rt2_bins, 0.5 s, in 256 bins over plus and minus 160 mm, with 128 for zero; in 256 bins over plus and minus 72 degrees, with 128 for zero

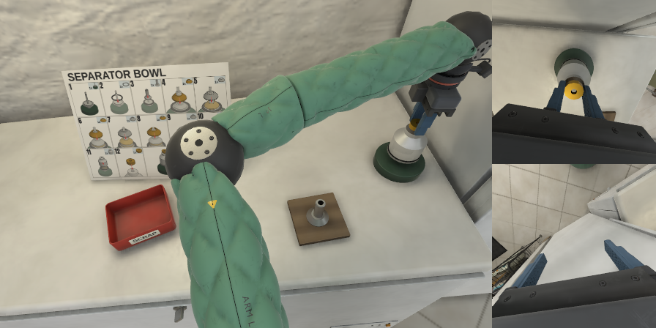R 692 -263 238, 0 0 -100, 0 100 0, 110. L 853 115 152, 0 0 -100, -99 -14 0, 32. Camera 285 348 662, 59 21 -78, 24 -97 -8

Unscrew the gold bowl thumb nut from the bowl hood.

0 128 128 128 128 128 128 0 128 128 128 128 128 128 155
